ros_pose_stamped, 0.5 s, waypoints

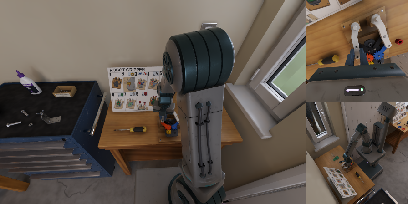R 431 66 84, 0 0 -100, -26 -96 0, 14. Base. Camera 3 146 682, 68 -3 -73, -5 -100 0
pose: {position: {x: 0.4310, y: 0.0657, z: 0.0842}, orientation: {x: 0.991, y: -0.133, z: -0.001, w: 0.001}}
gripper: {position: 0.0144}
base: {forward: 0.0000, left: 0.0000, turn_left: 0.000}

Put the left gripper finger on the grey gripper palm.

pose: {position: {x: 0.4309, y: 0.0654, z: 0.0752}, orientation: {x: 0.991, y: -0.133, z: -0.001, w: 0.001}}
gripper: {position: 0.0004}
base: {forward: 0.0000, left: 0.0001, turn_left: 0.000}
